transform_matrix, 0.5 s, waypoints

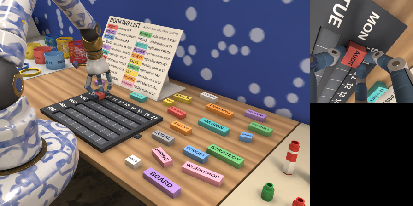R 523 273 39, 13 1 -99, 99 -1 13, 26, tips 0 -35 147, 12 7 147, -12 6 147. Base. Camera -114 -608 514, 66 61 -44, 68 -73 1
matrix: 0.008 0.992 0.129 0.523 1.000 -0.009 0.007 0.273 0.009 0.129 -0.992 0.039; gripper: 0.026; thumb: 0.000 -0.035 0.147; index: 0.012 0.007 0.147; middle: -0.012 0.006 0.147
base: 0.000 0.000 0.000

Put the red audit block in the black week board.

matrix: 0.008 0.992 0.130 0.523 1.000 -0.009 0.007 0.272 0.008 0.130 -0.992 0.037; gripper: 0.011; thumb: 0.000 -0.027 0.144; index: 0.011 0.002 0.147; middle: -0.011 0.001 0.146
